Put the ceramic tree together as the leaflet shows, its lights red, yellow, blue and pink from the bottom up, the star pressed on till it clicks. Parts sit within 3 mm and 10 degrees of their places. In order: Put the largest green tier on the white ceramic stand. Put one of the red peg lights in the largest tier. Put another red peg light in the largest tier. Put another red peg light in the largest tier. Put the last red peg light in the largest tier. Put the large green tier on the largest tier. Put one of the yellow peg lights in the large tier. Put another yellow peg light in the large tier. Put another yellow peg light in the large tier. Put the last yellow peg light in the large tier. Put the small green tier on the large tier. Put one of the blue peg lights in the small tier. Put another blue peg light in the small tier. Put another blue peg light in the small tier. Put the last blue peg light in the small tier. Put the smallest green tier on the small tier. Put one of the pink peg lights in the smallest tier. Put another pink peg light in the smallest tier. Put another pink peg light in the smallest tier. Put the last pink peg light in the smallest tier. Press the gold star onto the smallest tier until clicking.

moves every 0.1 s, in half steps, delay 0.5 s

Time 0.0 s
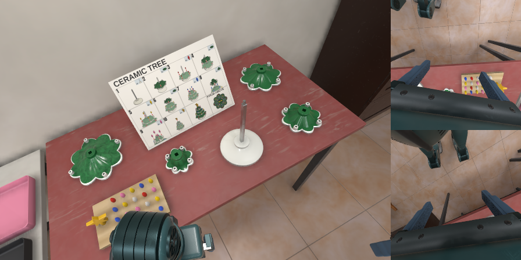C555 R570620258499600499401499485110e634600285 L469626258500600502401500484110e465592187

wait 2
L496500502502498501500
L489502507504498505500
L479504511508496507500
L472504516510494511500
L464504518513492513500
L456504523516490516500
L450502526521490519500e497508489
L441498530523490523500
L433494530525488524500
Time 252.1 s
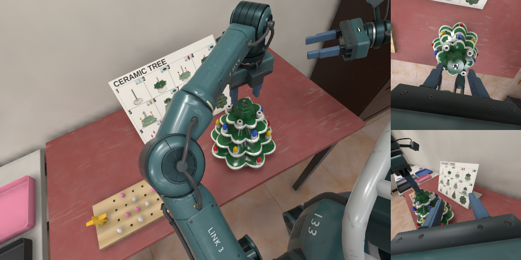C555 R559603385406525522522500597056e666617329 L508613347501600499592500539050e473572284

L410518452500480500500
L410524452500480500500
L413530451497480501500
L416536450497480501500
L417542451499480502500
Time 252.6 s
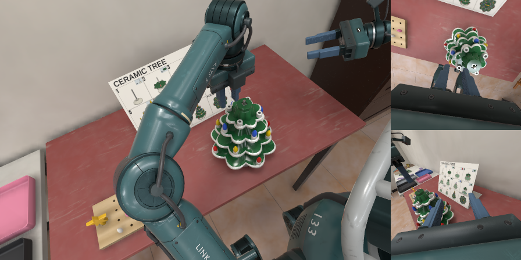C555 R559603385406525522522500597056e666617329 L494609340501600499587500549028e464569275

L419548452500480500500e453528438
L421550453500480500500
L419552452500480500500
L421552453500482500500
L423552454499482502500
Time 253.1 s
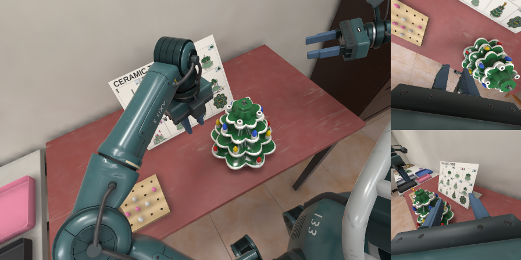C555 R559603385406525522522500597056e666617329 L471615326501600499576500565028e447574259

L423554454499482502500
L423552454500482500500e476542446
L421552453500482500500e480542447
L419552452499480502500e484548449
L419552452497480501500e483562455
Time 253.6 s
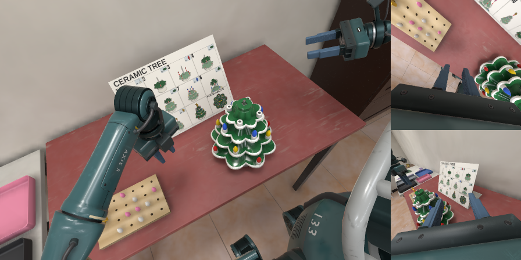C555 R559603385406525522522500597056e666617329 L450629313502600500563499577028e435584242

L417550451498482499500
L421546453500482500500
R500500500 L427548454499482502500
L441552465499486502500
L457554475500490500500
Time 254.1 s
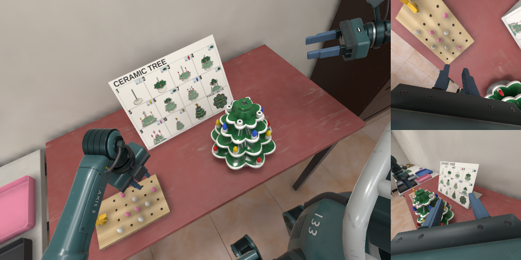C555 R559603385406525522522500597056e666617329 L430643301502600500549499587028e429596228

L478554487
L493554496e498526492
L500548500e498524496
L500540500499498502500
L500532500
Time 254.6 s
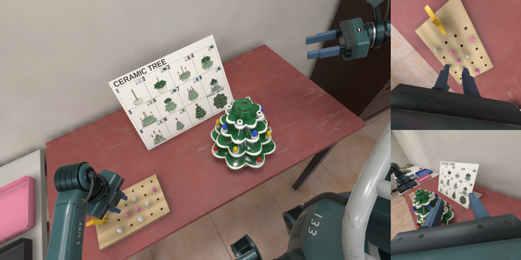C555 R559603385406525522522500597056e666617329 L411656289502600499535500594028e426609218

L500532500
L500532500
L502532501
L502526501
L500520500
